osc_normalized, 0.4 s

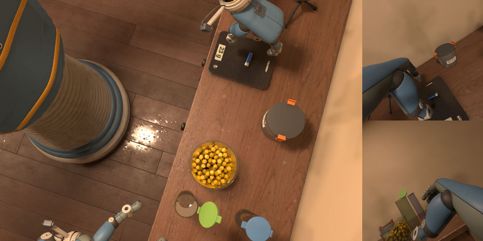R 638 -332 122, 60 78 -20, 77 -48 41, 116, tips 27 3 198, 37 145 199, 7 146 200, -22 147 194. L 782 312 125, 2 -1 -100, -100 0 -2, 68, tips 26 -10 198, 26 -140 200, 11 -70 119, -18 -65 106. Camera 700 -148 1159, -6 15 -99, 95 31 -1

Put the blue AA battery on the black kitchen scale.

[0.000, 0.000, 0.000, 0.000, 0.000, 0.000, -0.51, 0.000, 0.000, 0.000, 0.000, 0.000, 0.000, 0.000, 0.000, 0.000, 0.000, 0.000, 0.000, -0.195, 0.017, 0.317, 0.000, 0.000, 0.000, 0.12, 0.000, 0.000, 0.000, 0.000, 0.000, 0.000, 0.000, 0.000, 0.000, 0.000, 0.000, 0.000]
